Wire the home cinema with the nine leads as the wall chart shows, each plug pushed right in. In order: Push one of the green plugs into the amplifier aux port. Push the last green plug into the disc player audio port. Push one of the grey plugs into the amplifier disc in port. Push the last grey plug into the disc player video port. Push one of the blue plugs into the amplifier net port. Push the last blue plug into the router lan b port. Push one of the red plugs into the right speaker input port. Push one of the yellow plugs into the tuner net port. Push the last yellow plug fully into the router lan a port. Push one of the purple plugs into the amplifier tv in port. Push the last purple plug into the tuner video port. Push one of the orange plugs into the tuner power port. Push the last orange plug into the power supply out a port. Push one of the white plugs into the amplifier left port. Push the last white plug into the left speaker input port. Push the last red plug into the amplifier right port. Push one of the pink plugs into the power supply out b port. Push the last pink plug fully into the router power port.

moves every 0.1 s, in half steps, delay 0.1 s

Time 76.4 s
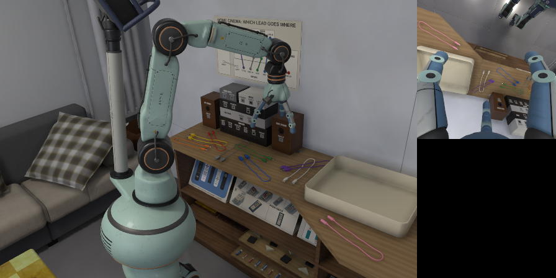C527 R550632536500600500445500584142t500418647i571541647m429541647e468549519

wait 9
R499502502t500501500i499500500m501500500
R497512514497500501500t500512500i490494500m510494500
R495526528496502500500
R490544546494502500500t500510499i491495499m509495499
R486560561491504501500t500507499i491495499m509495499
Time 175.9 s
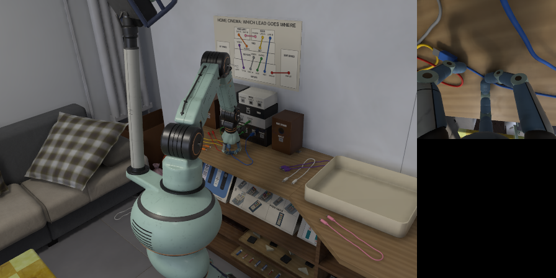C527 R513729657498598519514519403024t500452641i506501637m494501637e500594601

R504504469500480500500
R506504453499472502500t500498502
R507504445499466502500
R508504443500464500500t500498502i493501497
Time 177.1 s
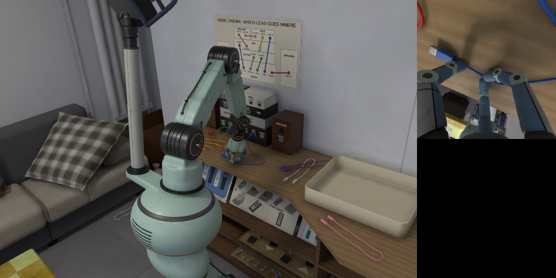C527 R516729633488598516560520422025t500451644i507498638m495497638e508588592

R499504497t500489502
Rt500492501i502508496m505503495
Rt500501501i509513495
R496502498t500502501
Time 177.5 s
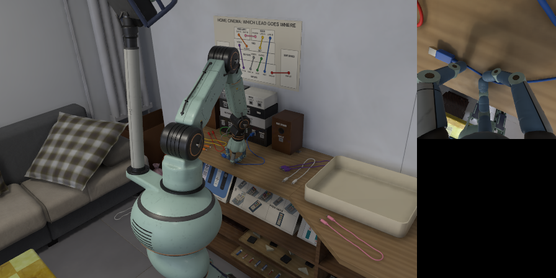C527 R517729633488598516560520423025t500452646i509498636m496496636e509588592

R496488498t500507497
R495470502500498500500t500511492
R485450520502494501500t500502498
R474440537503492503500t500498503
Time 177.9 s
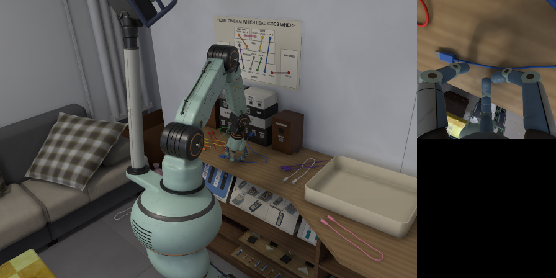C527 R516726633488598516560520423023t500459643i516509633m500500633e507585591

R463440548503492503500t500503499
R459450552503490503500t500520490
R468486541503492503500t500520489
R481524525503494503500t500515493
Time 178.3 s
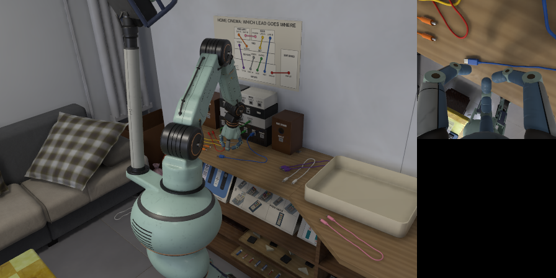C527 R508713644485597517566523428016t500471638i516510633m500500633e500579590

R493538512t500506497m484510500
R498532504
R500518500m486508500
hold
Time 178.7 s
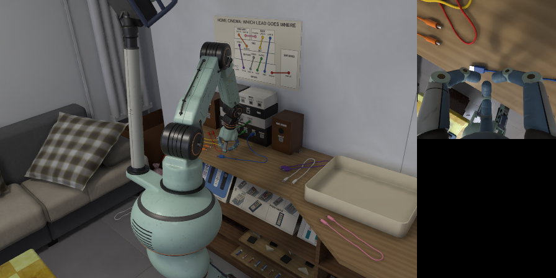C527 R506719646483597517567524429017t500481633i516510633m490506632e501584593

hold
hold
Rt500488506
Rt500475510
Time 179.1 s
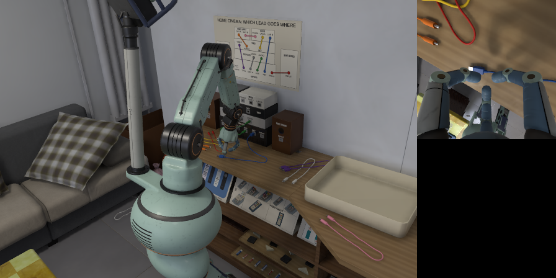C527 R506720646483597518567525429023t500478634i516510633m484510633e501584593

Rt500476508
Rt500482504
Rt500491501
Rt500496500
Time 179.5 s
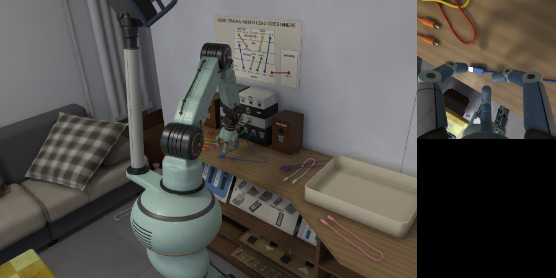C527 R506720646483597518567525429040t500453642i516510633m484510633e501584593

hold
Rt500501499
hold
Rt500502499
Rt500501499
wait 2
R497502501500492500500
R495506502500482500500
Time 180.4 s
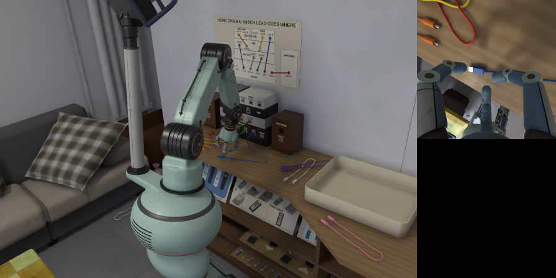C527 R506720646483597518567525430040t500453641i516510633m484510633e501585594

R495510502500476500500
R494510504500472500500
R492510503500468500500
R492510503500468500500
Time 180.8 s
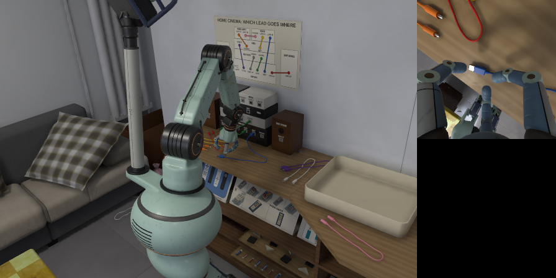C527 R505722646480597515577524441040t500453641i516510633m484510633e502587595

R492512503500470500500
R494514504500474500500
R496520500500482500500
R497524501500490500500
